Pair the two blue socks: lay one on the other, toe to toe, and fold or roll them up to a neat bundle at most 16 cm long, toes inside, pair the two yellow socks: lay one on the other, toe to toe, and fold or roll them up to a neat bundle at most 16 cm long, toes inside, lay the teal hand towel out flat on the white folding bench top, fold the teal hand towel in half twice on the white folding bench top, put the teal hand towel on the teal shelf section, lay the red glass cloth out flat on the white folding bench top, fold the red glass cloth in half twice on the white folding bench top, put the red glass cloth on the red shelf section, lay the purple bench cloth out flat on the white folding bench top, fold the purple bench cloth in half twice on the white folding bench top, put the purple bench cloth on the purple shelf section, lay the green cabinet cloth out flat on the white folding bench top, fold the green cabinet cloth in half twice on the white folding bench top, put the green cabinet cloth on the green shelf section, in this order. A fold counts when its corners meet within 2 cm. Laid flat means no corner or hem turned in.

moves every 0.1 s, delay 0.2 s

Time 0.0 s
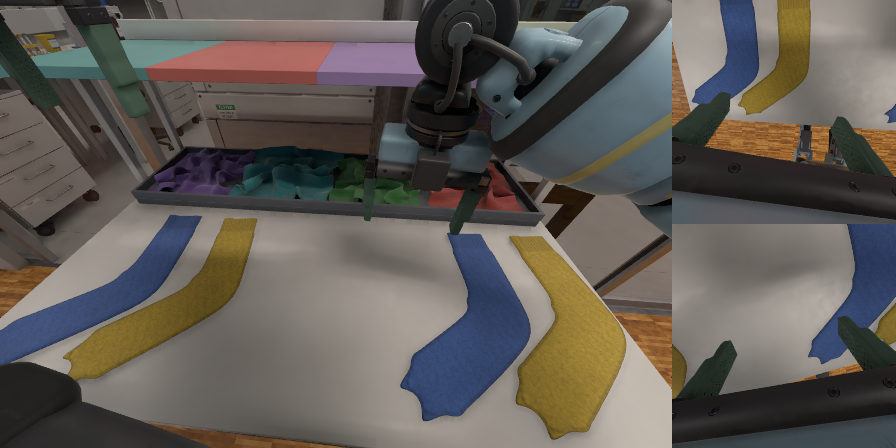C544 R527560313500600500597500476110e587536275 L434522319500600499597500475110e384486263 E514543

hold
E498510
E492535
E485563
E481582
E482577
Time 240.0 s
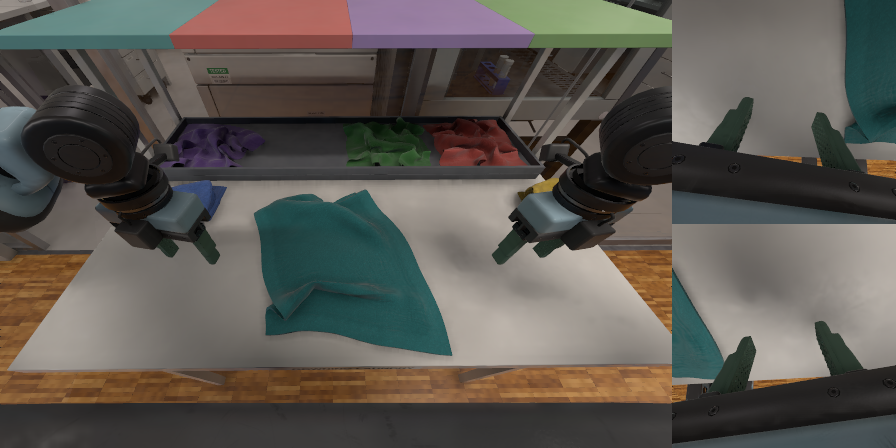C552 R576588301501600500599499516065e637541254 L441588302499600499598500482065e372539268 E500552

Re499486499 Le501487497
Re499486499 Le502488497
Re498484499 Le502486497
Re498483499 Le502484497
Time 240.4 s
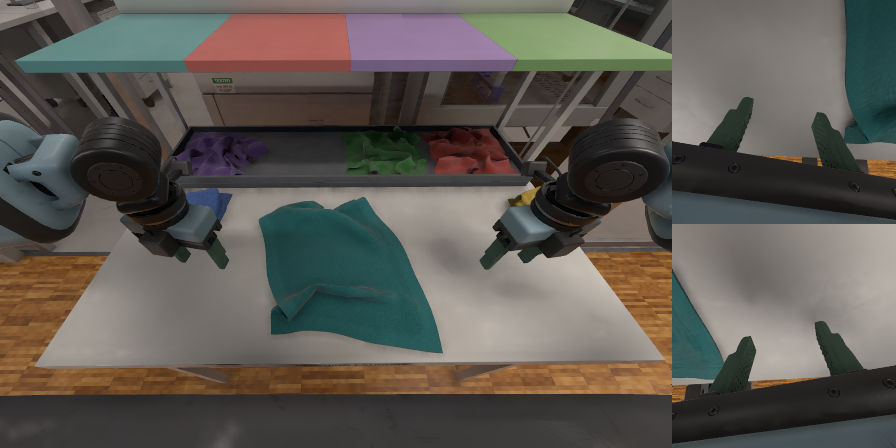C552 R576597304501600500599499516065e637544256 L441597305499600499598500482065e372543270 E500552

R500500500e498483499 Le502484497
R500499500e498485499 Le502486498
Re498488499 L500499500e502489498
Re498492499 Le502492498
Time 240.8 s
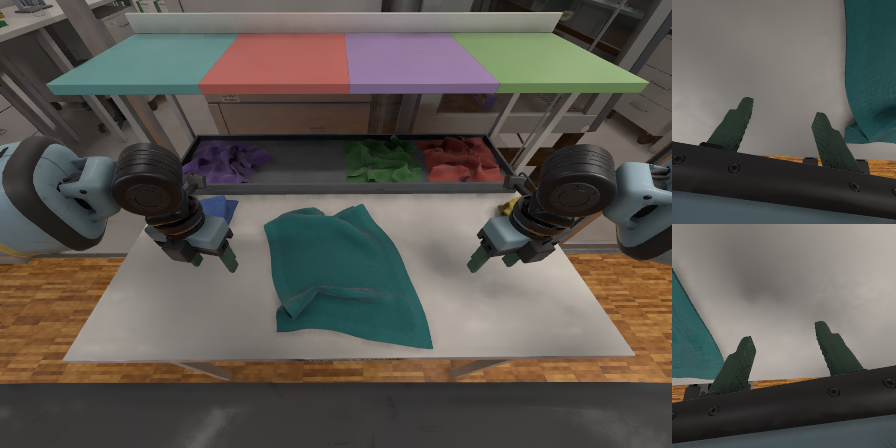C552 R576607308501600500599499516065e636547259 L441607308499600499598500482065e373546273 E500552

R500498500 L500498500
hold
hold
hold
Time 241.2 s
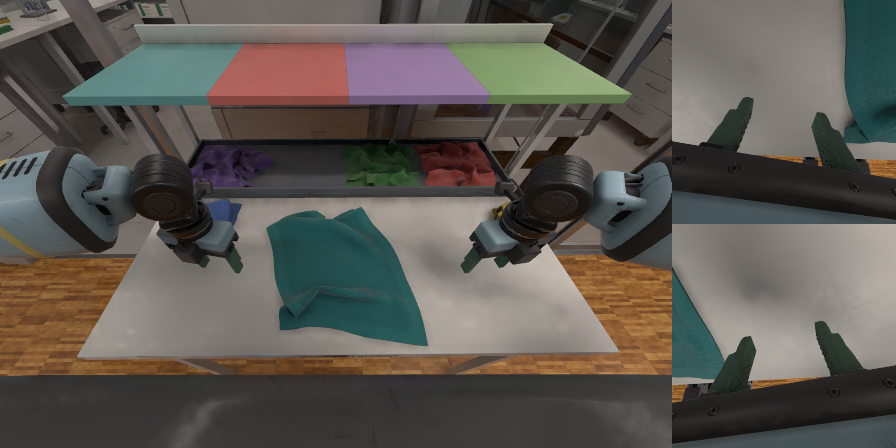C552 R576612310501600500599499516065e635548261 L441612311499600498598500482065e374547274 E500551

R500499500
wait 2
B496498500
B485494500
B473490499
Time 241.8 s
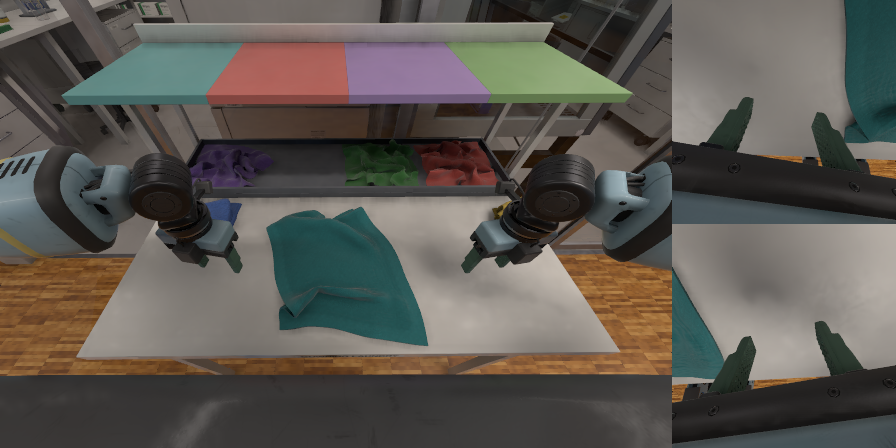C552 R576611310501600500599499516065e635548260 L441611310499600499598500482065e374547274 E500552

B467488499
B473490499
B487495500
hold
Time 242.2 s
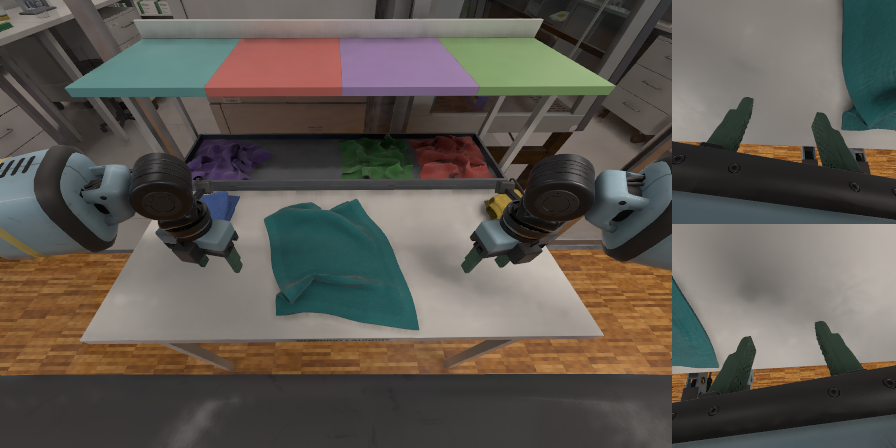C552 R576611310501600500599499516065e635548261 L441611311500600499598500482065e374547274 E500552

hold
hold
hold
hold
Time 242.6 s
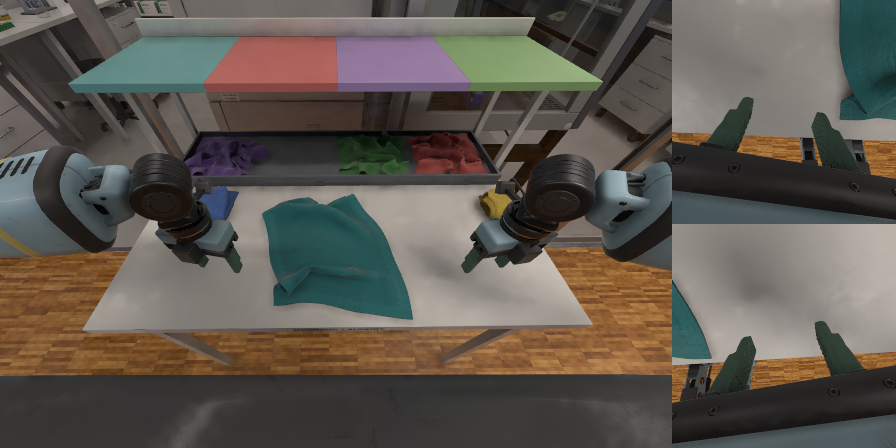C552 R576611309501600500599499516065e635548260 L441612310500600498598500482065e374547273 E500552

hold
hold
R494501498500501500503 L505501498500499500500
R486503494500503500500 L511503496500497500503
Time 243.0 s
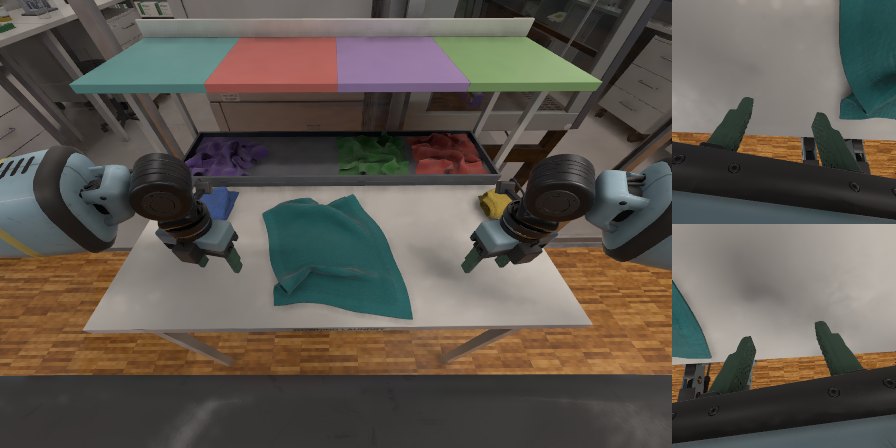C552 R576611310501600500599499516065e635548260 L441611310499600499598500482065e374547274 E500552

R476506490500505500495 L519506494500495500500
R467509488500506500494 L526508492500494500495
R459511484500507500500 L533510489500493500500
R454512481500509500500 L537512488500492500500
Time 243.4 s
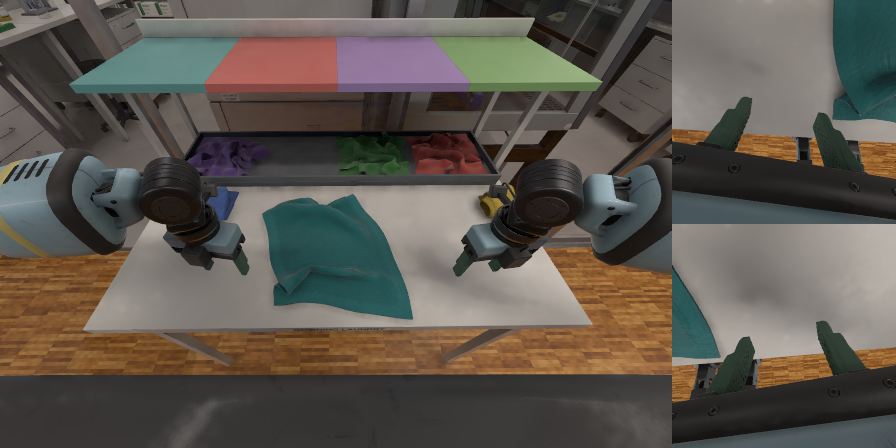C552 R571613307501600500599499512064e633549264 L445613309500600499599500486068e376548277 E500552

R452513480500510501500e473511529 L538513488501491499500e526510521
R453514481500509501500 L537514488501491499500e527510519
R458513483500508500500 L533514490500492500500e527512516
R463514485500507500503 L529514492500493500497e525513513
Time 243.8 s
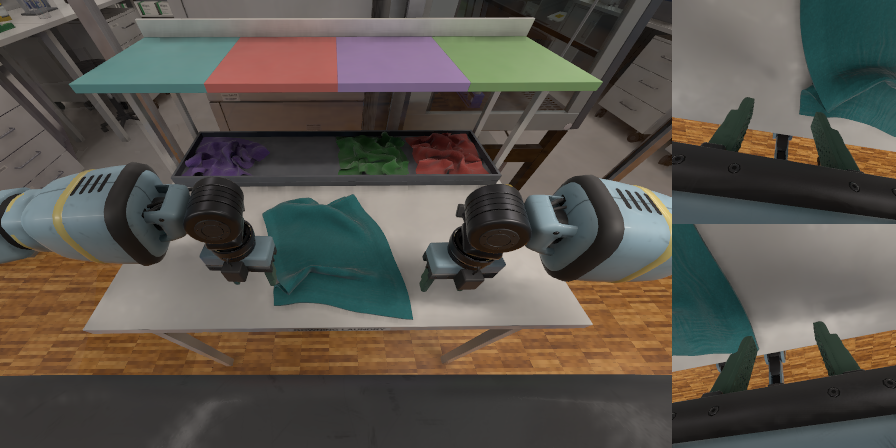C552 R552618300501600500600499500062e624554275 L461618304500600499600500498063e387553285 E500552

R472513490500505501500 L522514494500495499500e518511509
R482512493500504501500 L514513495500497499500
R491511496 L507510497
R497511499500500500503 L502510499500499500500
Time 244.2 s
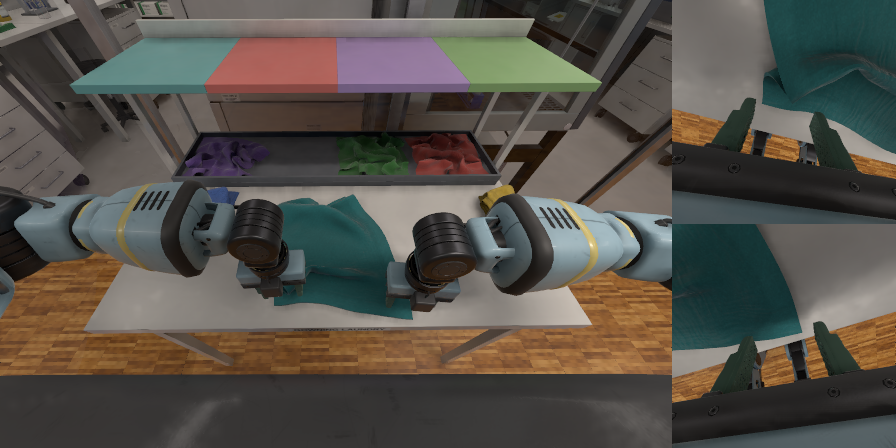C552 R536624294500600500599500490062e612560284 L473624300500600499600500508060e397558291 E500552

R500511500500500500495 L500511500
R500511500 L500511500
R500511500 L500510499
R500509500 L500509499
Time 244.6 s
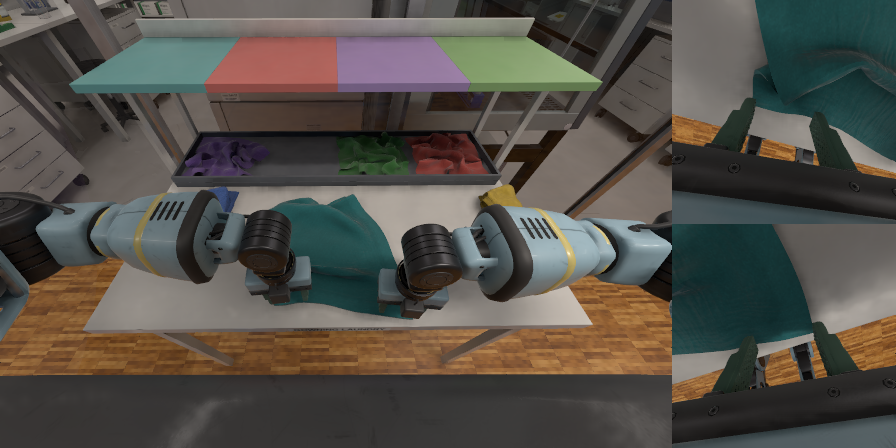C552 R533629293500600500599500488060e609563285 L475629300500600499599500510060e399561291 E500552

R500506500 L500507500
R500504500 L500504500
R500504500 L500503500
hold
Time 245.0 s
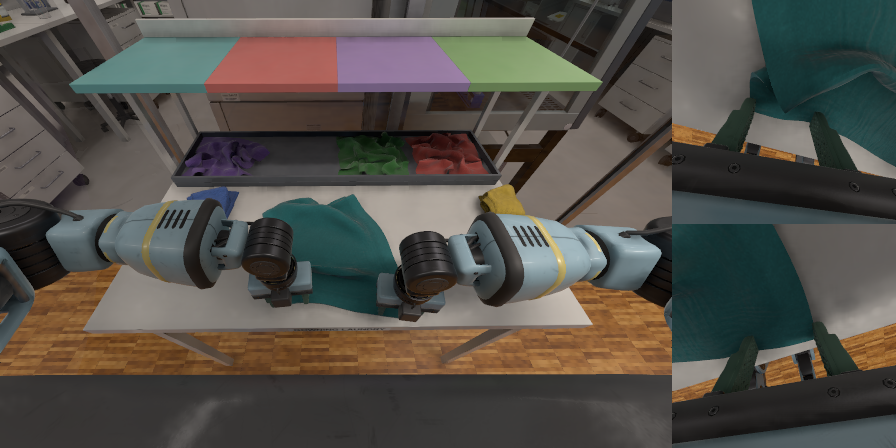C552 R533632293500600500599500488060e609565285 L475632299500600499599500510060e399563291 E500552

hold
R499505500499500500490 L501505500500500500491
R498507500499500500490 L502506500500500500490
R497507500500500500490 L502506501500500500490
R497507500500500499490 L502506501499500500490
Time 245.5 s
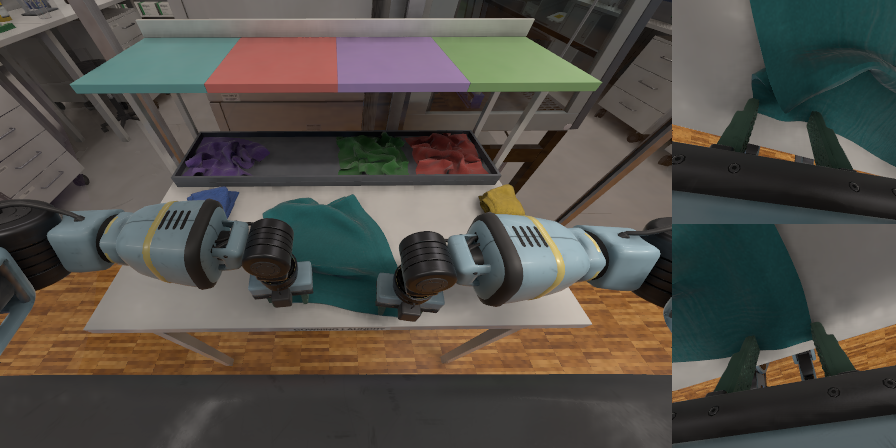C552 R533632293500600500599500488051e609566285 L475632300501600500600499510050e399563291 E500552

R497507500499500499490 L502506501499500501492
R498507500499500500490 L503506501500500501490
R498507501499500500500 L503506501
R499507500499500499490 L502506500499500500490
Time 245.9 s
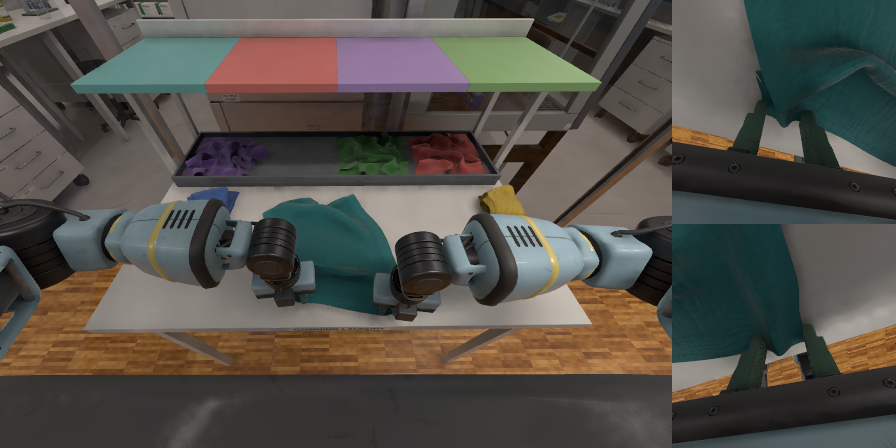C552 R531632293500600501599500488034e608566286 L477632300501600500600499510032e401564292 E500552

R498507500 L502506500499500500490
R499507500499500499490 L501506501499500501491
R498507500499500499490 L502506501
R499507500499500499492 L502506501500500501492
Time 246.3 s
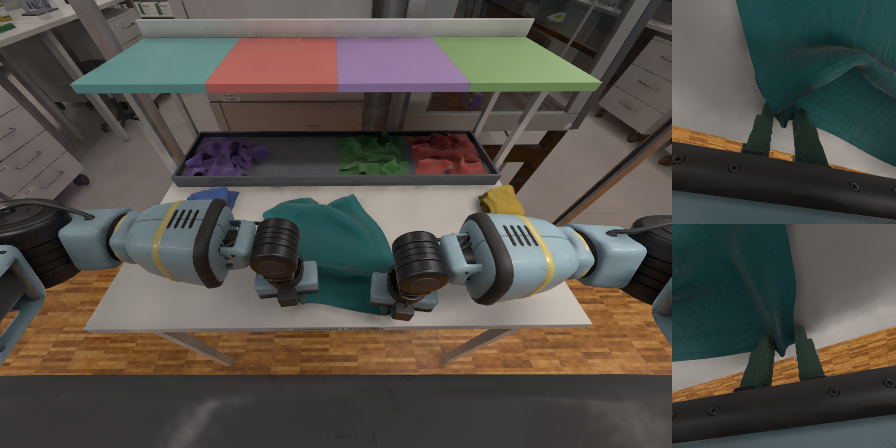C552 R530632294499600501599501488017e607566286 L478632300501600500600499510016e402564292 E500552

R498507500 L502507501500500500493
R499507500499500499495 L501507500
R498507500499500500495 L502506500
R498507500 L503506500
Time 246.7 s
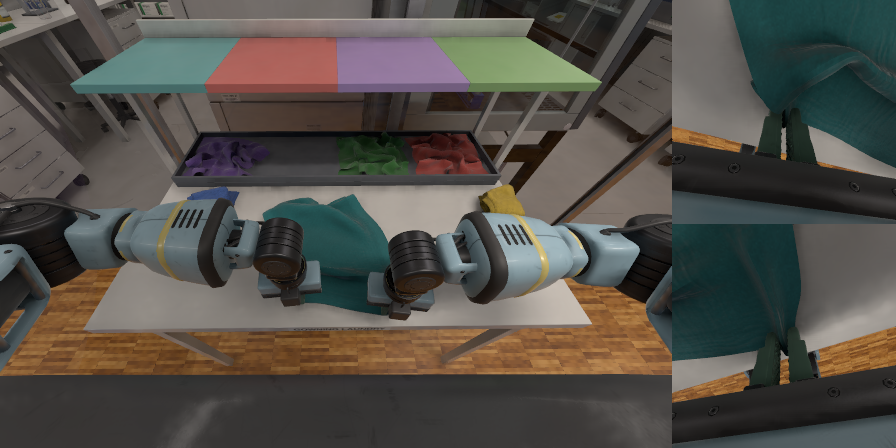C552 R529632294500600501599500488006e605567287 L479632300501600500600499510007e403564293 E500552

hold
hold
hold
hold
